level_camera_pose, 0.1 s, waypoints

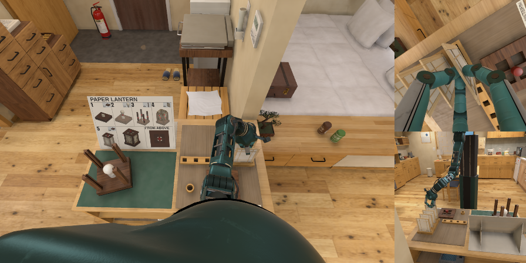R 231 780 432, 27 96 -7, -85 21 -48, 2, tips 0 -8 152, 11 6 153, -6 4 152. Base. Camera 946, 0 83 56, 100 0 0
R558695358527596493415521452002t500500500i500500500m500500500 B500500500

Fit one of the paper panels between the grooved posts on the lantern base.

R558692358527596493415521452000t500509496i487492492m511493493
